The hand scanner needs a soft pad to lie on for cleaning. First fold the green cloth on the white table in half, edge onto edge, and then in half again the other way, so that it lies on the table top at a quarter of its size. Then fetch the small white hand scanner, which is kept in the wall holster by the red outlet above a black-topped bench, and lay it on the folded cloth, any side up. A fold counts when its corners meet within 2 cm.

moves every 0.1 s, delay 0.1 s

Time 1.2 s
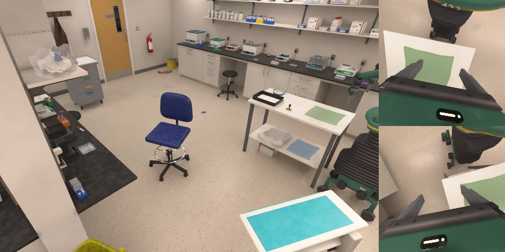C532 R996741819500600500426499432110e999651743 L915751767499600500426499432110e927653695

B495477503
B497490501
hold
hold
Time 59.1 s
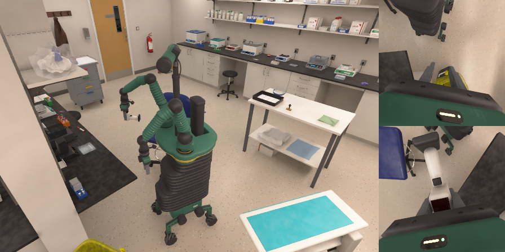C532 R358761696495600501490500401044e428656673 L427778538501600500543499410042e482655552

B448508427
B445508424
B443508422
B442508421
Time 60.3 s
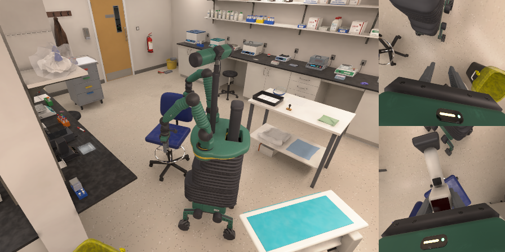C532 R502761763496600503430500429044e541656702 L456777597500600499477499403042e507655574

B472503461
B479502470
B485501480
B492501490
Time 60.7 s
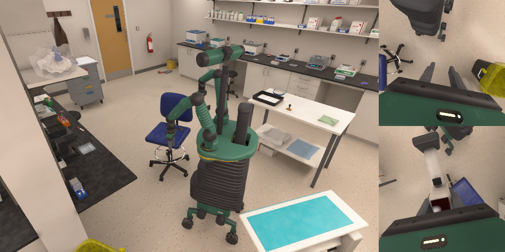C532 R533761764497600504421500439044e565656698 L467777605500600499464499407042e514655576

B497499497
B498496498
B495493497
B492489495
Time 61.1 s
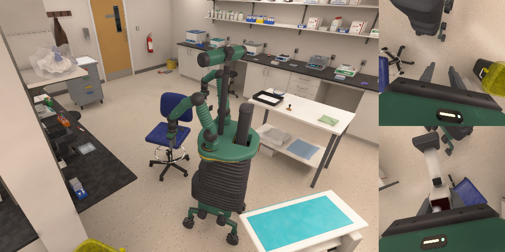C532 R536761764497600504420500440044e567656699 L467778606500600500463500407042e515655577

B489484492
B486480490
B483477488
B480474486
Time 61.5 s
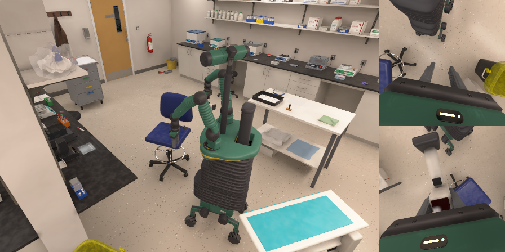C532 R548760770498600504419501442044e579656705 L475778614500600500461500408042e524655585

B478470484
B475466482
B473463481
B470461479
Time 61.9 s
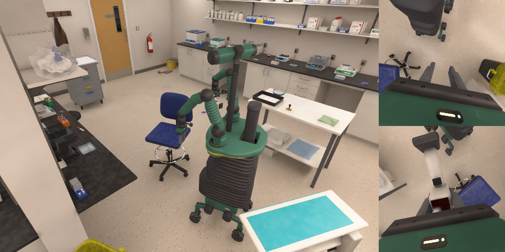C532 R571761780498600504416501446044e599656714 L490778628500600500456500410042e537655597

B468458477
B466455476
B464453475
B462451474
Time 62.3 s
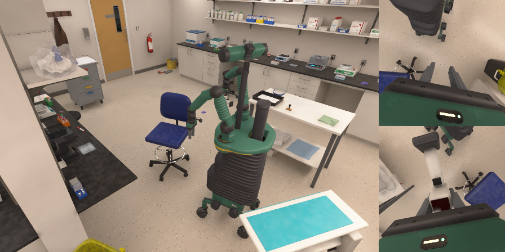C532 R598761791498600504413500451044e620656721 L508778644500600500450500413042e551655608

B461448473
B460446472
B458445471
B457444470
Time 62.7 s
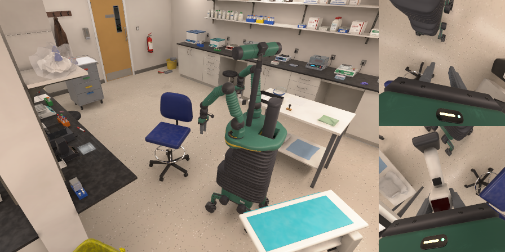C532 R637761802498600505409500459044e653656732 L535778664500600500443500418042e575655624

B456444469
B456443469
B456442469
B455441469
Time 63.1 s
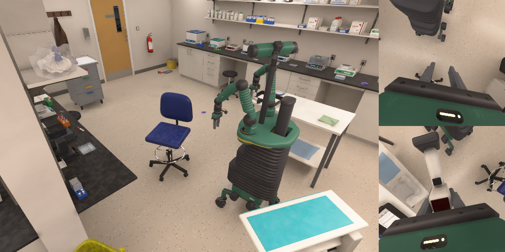C532 R688761812499600505405500469044e700656741 L571778685500600499435499424042e610655643

B455442469
B456442469
B456443469
B456443470
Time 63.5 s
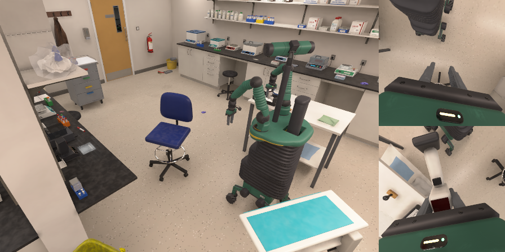C532 R728761816499600505403500477044e729656744 L602777700500600499429499430042e633655653

B457445470
B459446471
B460447472
B461449473
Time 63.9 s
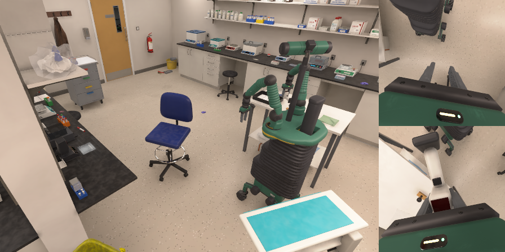C532 R778761816499600505401500487044e776656744 L640777713499600500422499438042e670655665

B463452474
B465454475
B467456477
B469458478
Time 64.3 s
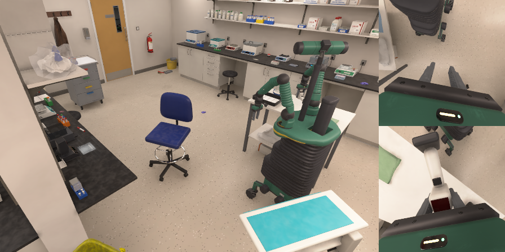C532 R812761813500600505400500494044e800656741 L667777721499600500418499443042e689655669

B471461479
B473465481
B476468483
B479471485
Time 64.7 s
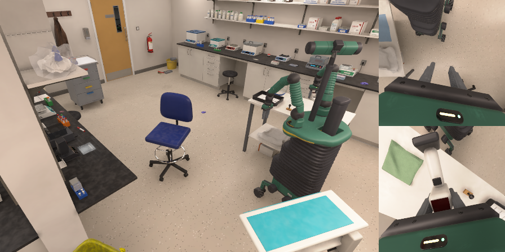C532 R842761809500600505400500501044e826656738 L692777725499600500414499449042e711655672

B481475487
B484478489
B487482490
B489486492
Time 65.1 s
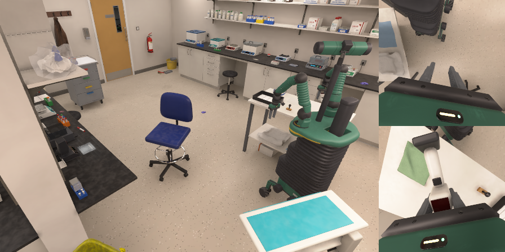C532 R862761805500600505400500505044e843656734 L708777727499600500412499452042e725655674

B492490495
B496493497
hold
hold
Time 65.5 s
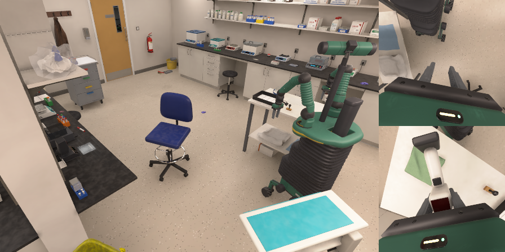C532 R871761802500600505400500507044e850656733 L715777728499600500411499454042e731655674

hold
hold
hold
hold
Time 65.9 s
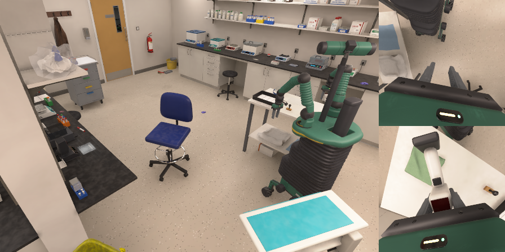C532 R870761803501600505400500507044e850656733 L715778728500600500411500454042e731655674

hold
hold
hold
hold
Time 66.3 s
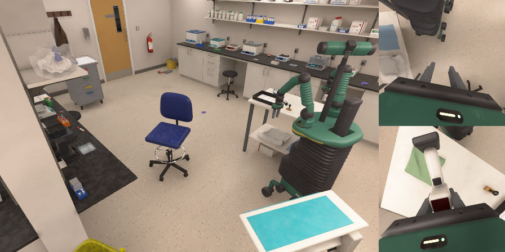C532 R870761803500600505400500507044e850656733 L715778729499600500411499454042e731655675

R505509494
R511522491499500500500
R517532488
R519538486498500500500
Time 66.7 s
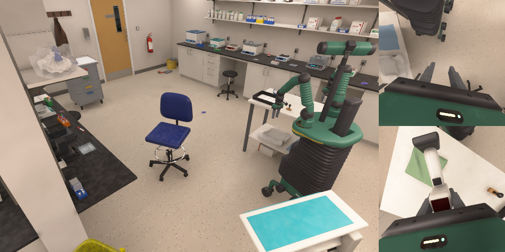C532 R873767801500600504400500507044e851656735 L715778728500600500411500454042e731655675

R521540485498500500500
R520540484
R520540484499500500500
R519538485498500500500
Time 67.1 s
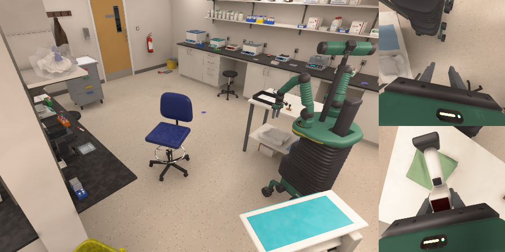C532 R882785795500600502400500507044e858661742 L715778728500600500411500454042e731655674

R516531488
R512522491
R506510494
R501501496
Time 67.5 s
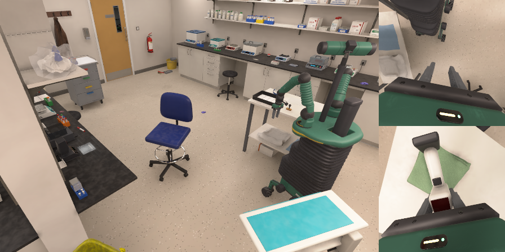C532 R889799791500600500400500506044e866668749 L715777729499600500411499454042e731655674

hold
hold
hold
R500510499
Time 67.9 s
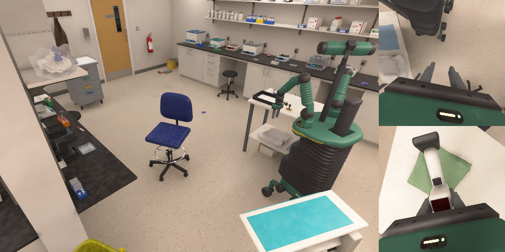C532 R889798791500600500400500506044e865668749 L715778728500600500411499454042e731655674

R500521499
R500524499
R500520499
R499515498
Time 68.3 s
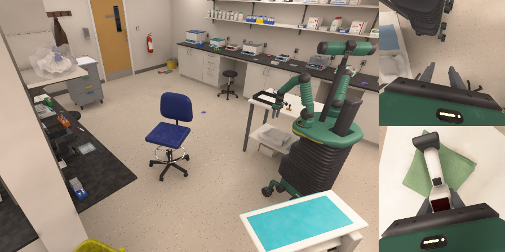C532 R889808791500600500400500507044e869673754 L715778729500600500411499454042e731655674

R499511498
R499505498
hold
hold
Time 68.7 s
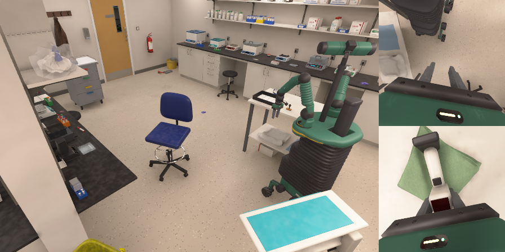C532 R889812791500600500400500507044e870676756 L715778728500600500411499454042e731655674

R500498499500500500528
hold
hold
hold
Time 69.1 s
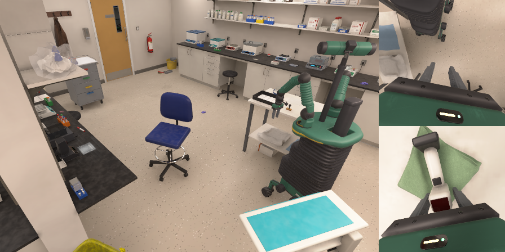C532 R889812791500600500400500507071e870676756 L715778728500600500411499454042e731655674

R499496498
R499486499
R500473499500500500506
R500463498
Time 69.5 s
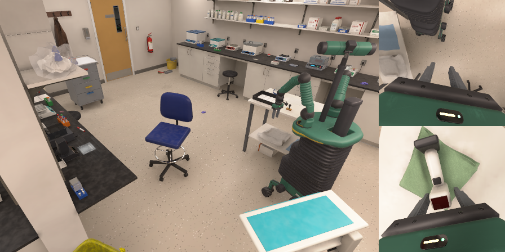C532 R889809791500600500400500507074e869674755 L715778729500600500411499454042e731655675

R498458496
R495458491
R490460484
R485464474
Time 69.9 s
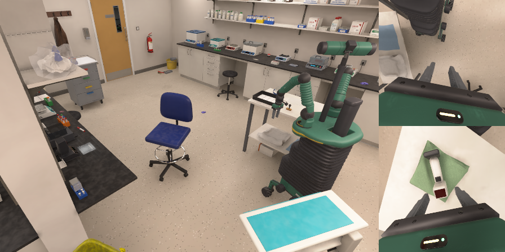C532 R887792789500600500400500507078e863665746 L715778728499600500411499454042e731655675

R482469468
R484477470
R488483477
R493491487
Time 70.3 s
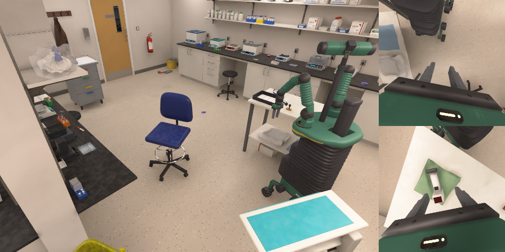C532 R881781777500600501400500506078e855656731 L715778728500600500411499454042e731655675

hold
hold
hold
hold
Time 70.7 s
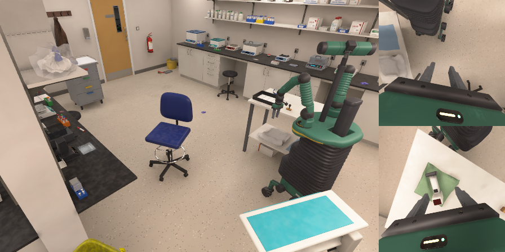C532 R880780776500600500400500507078e853655728 L715778729500600500411499454042e731655675

hold
hold
R500498498
hold
